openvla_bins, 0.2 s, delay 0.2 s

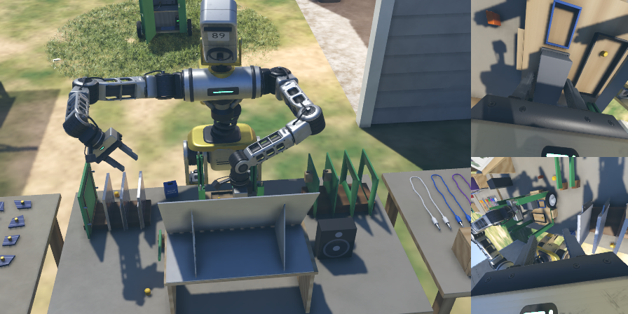R -352 16 1643, 63 54 56, -76 59 28, 52. L 13 184 1815, 0 79 61, -9 -61 79, 57. Base. Camera 1334, 0 -80 -61

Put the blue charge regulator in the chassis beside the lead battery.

138 128 157 134 113 140 177 126 98 105 126 118 125 132 128 128 128
